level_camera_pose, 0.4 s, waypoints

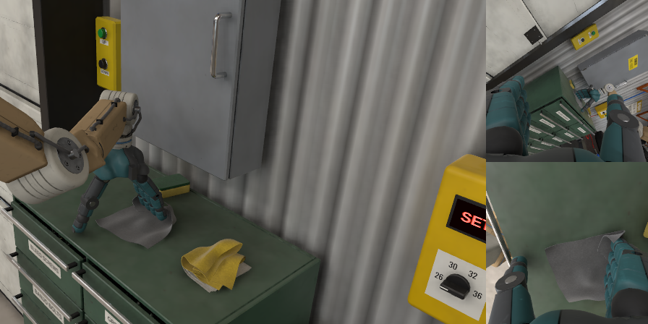R -244 606 1015, -1 100 -1, 78 2 63, 156, tips 0 -96 181, 43 96 183, 14 96 183, -14 95 183, -43 95 183. L -847 534 1086, 89 3 46, 25 -87 -43, 156, tips 0 96 180, 43 -93 184, 14 -93 184, -14 -93 184, -43 -93 184. Camera 634, 4 40 92, 100 -9 0
R439651504499600499578502563156t500500500i500500500m500500500r500500500l500500500 L288633521589503546525413457156t500500500i500500500m500500500r500500500l500500500

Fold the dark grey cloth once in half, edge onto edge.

R438651502495600495577507564143t500512499i500485501m500485501r500485501l500485501 Li500501500m500501500r500501500l500501500
